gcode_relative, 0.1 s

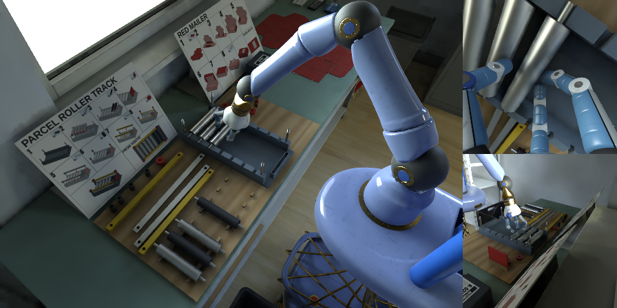R 598 -30 56, 29 -1 -96, -96 0 -29, 30, tips 0 -48 145, 9 5 147, -9 5 147. Base. Camera 172 580 900, 34 -50 -79, -83 -56 0

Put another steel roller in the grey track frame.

G91 G1 X0.0 Y0.0 Z0.0 A0.0 B0.0 C0.0 S28.6
M100 (thumb) 0.0 5.4 0.6
